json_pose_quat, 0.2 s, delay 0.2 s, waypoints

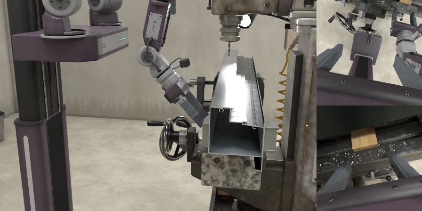R 479 -121 953, 66 0 -75, 0 -100 0, 80. L 344 23 1278, 0 0 -100, 0 -100 0, 110. Camera 581 -1287 1326, -20 94 -27, 98 20 -1
{"right": {"position": [0.479, -0.121, 0.953], "rotation": [0.000, -0.935, 0.001, -0.353], "gripper": 0.080}, "left": {"position": [0.344, 0.023, 1.278], "rotation": [0.000, -1.000, 0.000, 0.001], "gripper": 0.110}}

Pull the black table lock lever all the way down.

{"right": {"position": [0.463, -0.127, 0.944], "rotation": [-0.022, -0.945, -0.082, -0.316], "gripper": 0.036}}
